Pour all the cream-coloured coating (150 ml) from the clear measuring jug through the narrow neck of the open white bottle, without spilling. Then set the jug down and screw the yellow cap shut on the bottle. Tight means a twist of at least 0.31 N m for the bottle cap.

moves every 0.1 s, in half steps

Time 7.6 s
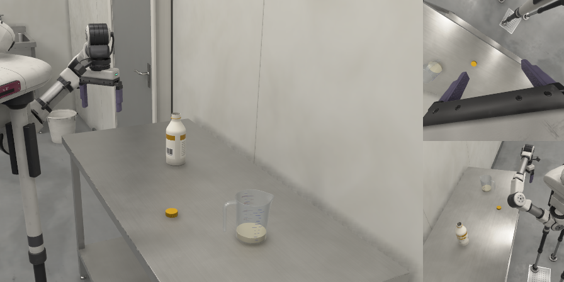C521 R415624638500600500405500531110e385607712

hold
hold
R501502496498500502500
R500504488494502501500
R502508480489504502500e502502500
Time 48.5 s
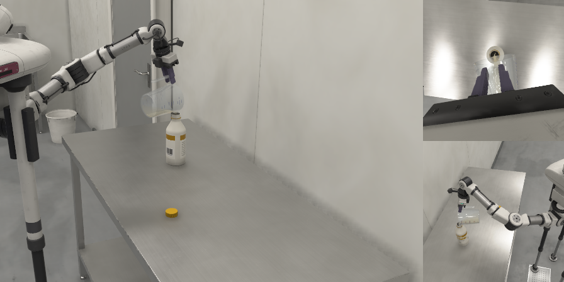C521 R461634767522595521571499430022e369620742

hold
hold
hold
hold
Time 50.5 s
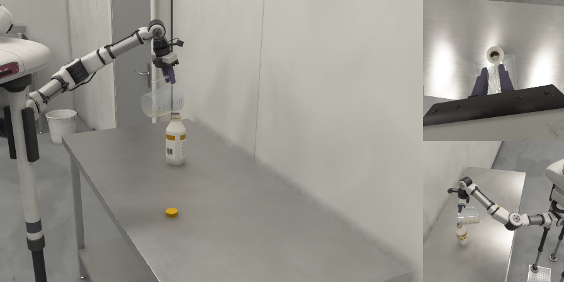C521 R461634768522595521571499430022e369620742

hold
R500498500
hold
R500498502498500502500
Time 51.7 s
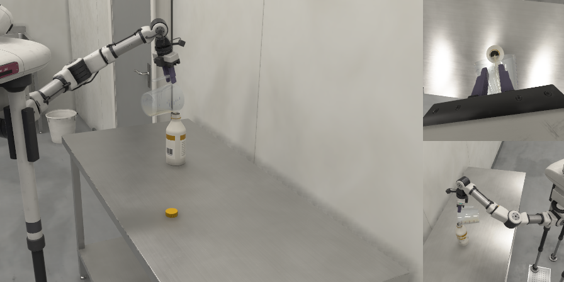C521 R462634768519596518572499430022e372619740

R502498502
R504500501499500504500
R504498501
R504496501498500502500
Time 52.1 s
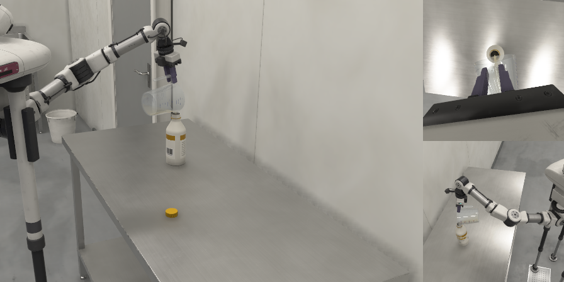C521 R462634769517597518572500430022e374618739

R502498502
R500498502498500502500
R500498502497500504500
R502498502
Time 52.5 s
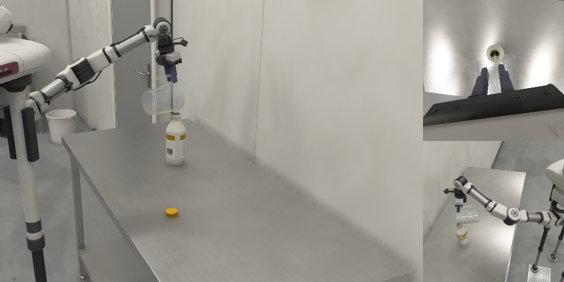C521 R463634769516597516572499430022e376618737

R502498500498500502500
R502498502498500502500
R502498502498500502500
R502500502497500504500
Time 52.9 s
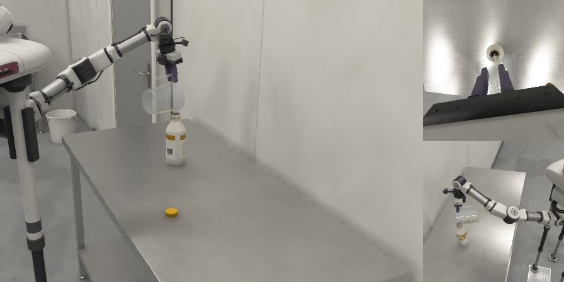C521 R463633770515598514572499430022e378617736

R502500502
R502500502498500502500
R500500502498500502500
R500500502
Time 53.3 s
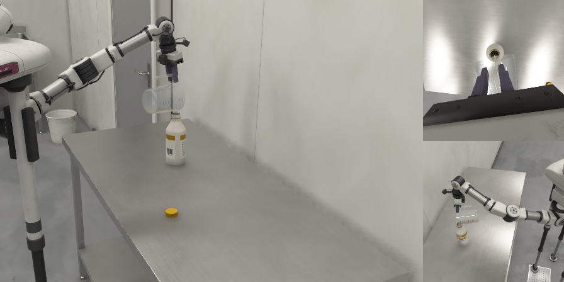C521 R464634770514598513572499430022e380617734

R502498500498500502500
R502498500497500504500
R502498500
R502498502500500502500
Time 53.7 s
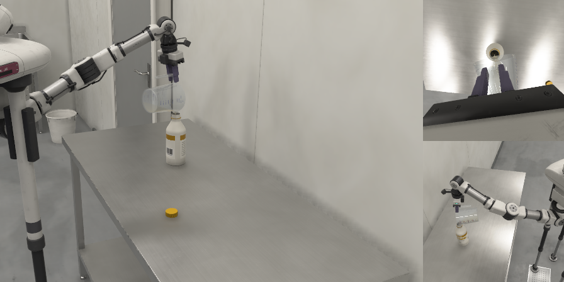C521 R464634771512599512572500430022e382616732

R502498502498500502500
hold
R502498500498500502500
hold
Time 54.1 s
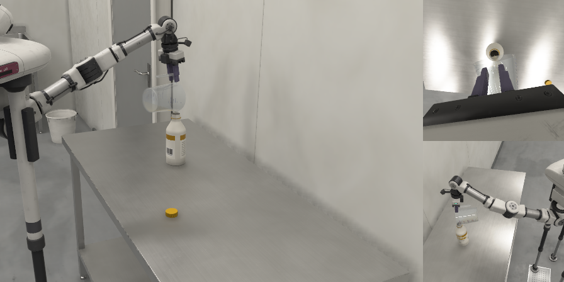C521 R465633771511599510571499430022e385615729

R502500500
R502500502500500502500
hold
R500498500498500502500
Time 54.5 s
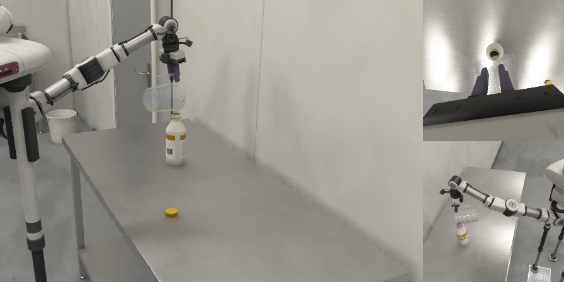C521 R465633772510599510572499430022e387614727

hold
R500500500
R500500500500500502500
R500500500
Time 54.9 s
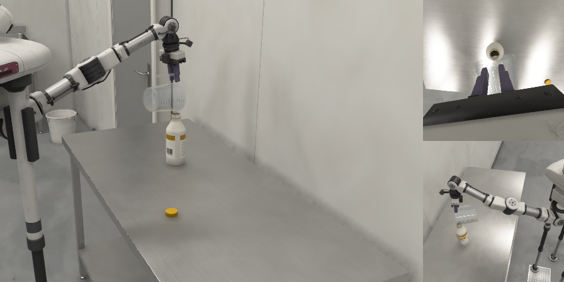C521 R465634772510599509571499430022e389614724

hold
hold
R500500498
R500500498
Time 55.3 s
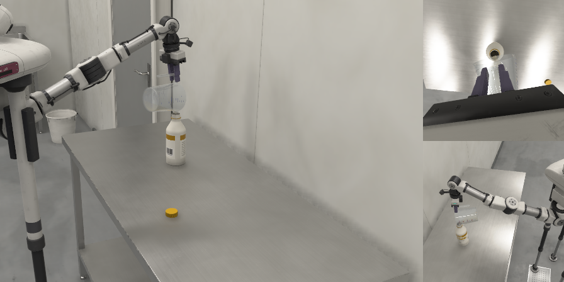C521 R465634772510599509572500430022e389613724

hold
hold
hold
hold
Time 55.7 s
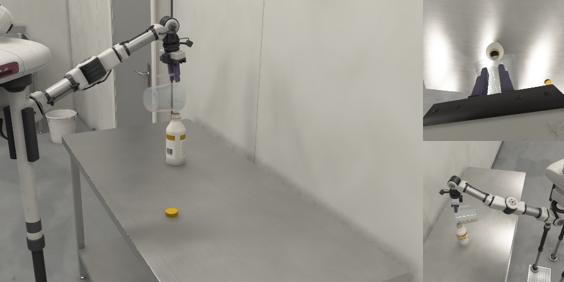C521 R465634772510599509572500430022e389613724

hold
hold
hold
hold
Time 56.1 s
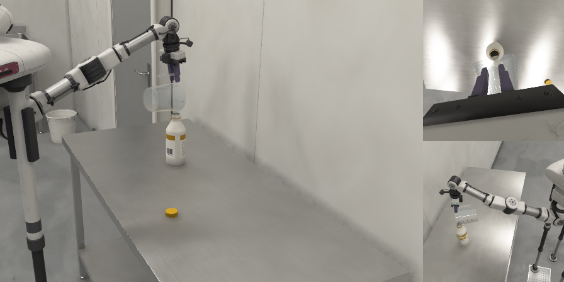C521 R465634772510599509572500430022e389613724

hold
hold
hold
hold
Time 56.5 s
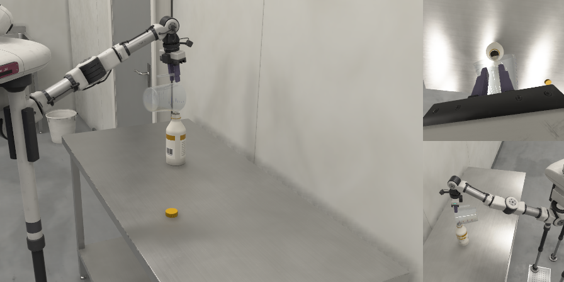C521 R465634772510599509572500430022e389613724

hold
hold
hold
hold
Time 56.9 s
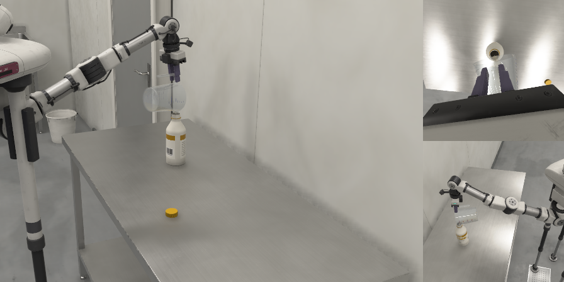C521 R465634772510599509572500430022e389613724

hold
hold
hold
hold
